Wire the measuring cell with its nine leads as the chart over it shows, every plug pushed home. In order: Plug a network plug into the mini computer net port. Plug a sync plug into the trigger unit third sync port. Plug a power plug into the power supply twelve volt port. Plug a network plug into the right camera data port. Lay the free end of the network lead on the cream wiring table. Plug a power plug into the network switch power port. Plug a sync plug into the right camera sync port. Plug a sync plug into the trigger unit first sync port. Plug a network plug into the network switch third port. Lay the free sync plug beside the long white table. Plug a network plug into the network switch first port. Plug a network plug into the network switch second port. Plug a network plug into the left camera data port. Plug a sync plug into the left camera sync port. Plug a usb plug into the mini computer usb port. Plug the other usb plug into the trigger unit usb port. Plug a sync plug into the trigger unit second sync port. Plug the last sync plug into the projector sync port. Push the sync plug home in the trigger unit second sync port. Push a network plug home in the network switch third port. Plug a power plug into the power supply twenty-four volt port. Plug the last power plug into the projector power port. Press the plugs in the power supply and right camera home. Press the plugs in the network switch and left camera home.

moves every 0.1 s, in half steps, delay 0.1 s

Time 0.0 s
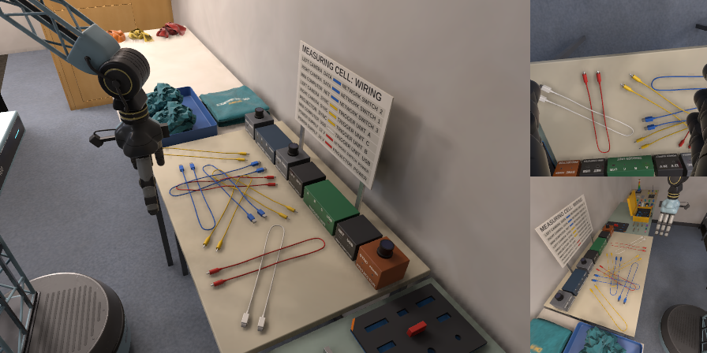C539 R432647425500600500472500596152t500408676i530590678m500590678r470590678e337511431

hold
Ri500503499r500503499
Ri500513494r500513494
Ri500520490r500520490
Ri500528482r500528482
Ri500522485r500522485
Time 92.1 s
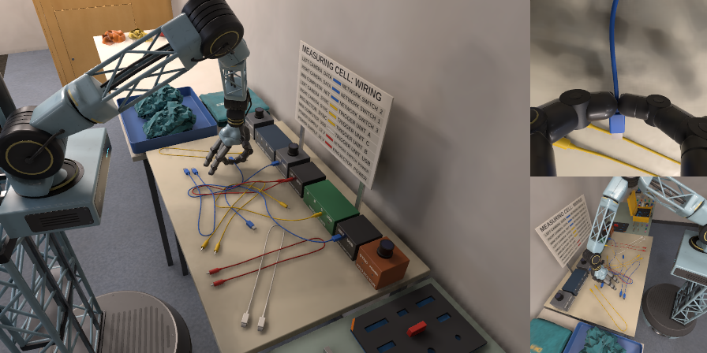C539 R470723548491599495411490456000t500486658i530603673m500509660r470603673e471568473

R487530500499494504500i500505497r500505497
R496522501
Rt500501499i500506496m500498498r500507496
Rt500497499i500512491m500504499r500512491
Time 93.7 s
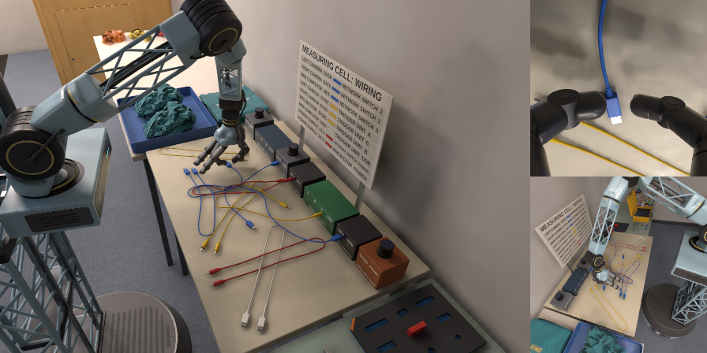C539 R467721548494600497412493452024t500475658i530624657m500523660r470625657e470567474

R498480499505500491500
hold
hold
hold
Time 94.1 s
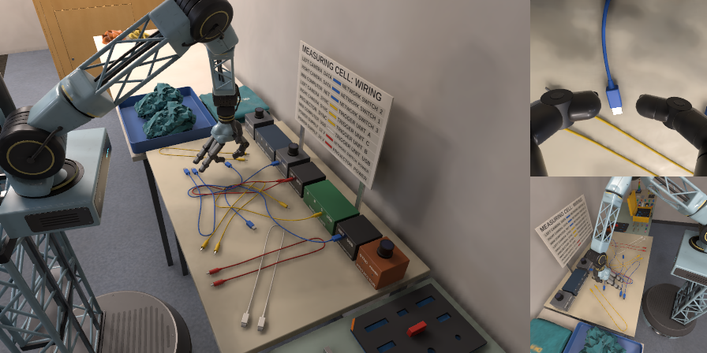C539 R467718548500600500412499452032t500471657i530624657m500526660r470625657e465559475

R501490498500502500500
R503478497500508500500
R513464492500526500500
R526460485500546500500
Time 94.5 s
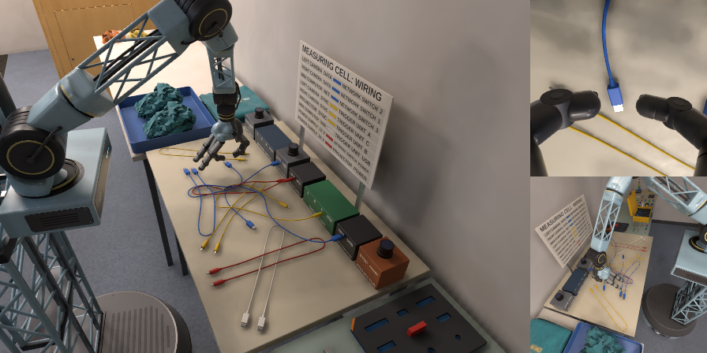C539 R468715548500600500410500456032t500471657i530624657m500526660r470625657e464558474

R544466474500564500500
R554478467500574500500
R559488464500576500500
R559496464500576500500
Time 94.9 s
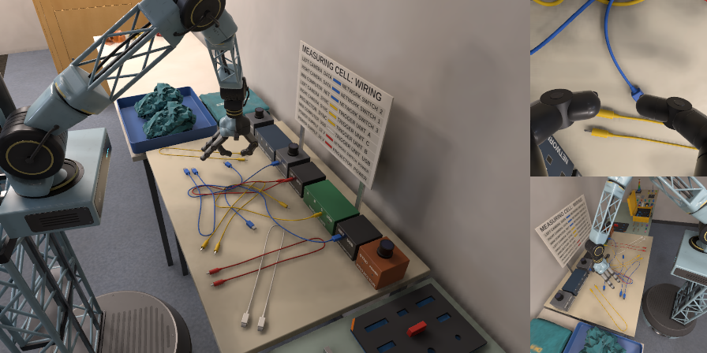C539 R477709543500600500400500501032t500471657i530624657m500526660r470625657e461552470

R560498462500578500500
R562500463500578500500
R562500463500576500500
R559502464500576500500
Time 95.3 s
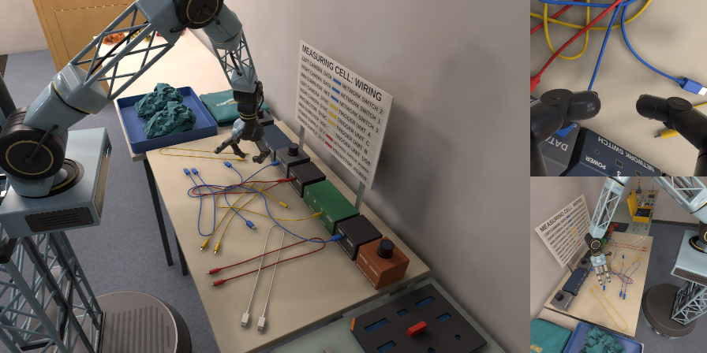C539 R489709535499600500415499553032t500471657i530624657m500526660r470625657e460550468

R559502464501576498500
R559504464501572498500
R558512464498560499500
R553520466498546499500
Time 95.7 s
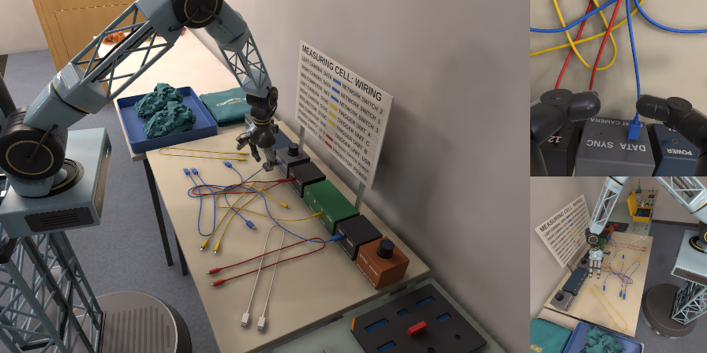C539 R502710528500600501454499589032t500471657i530624657m500526660r470625657e460550468

R536530478500528500500
R520532490500512500500
R508528494
R503520499501500498500
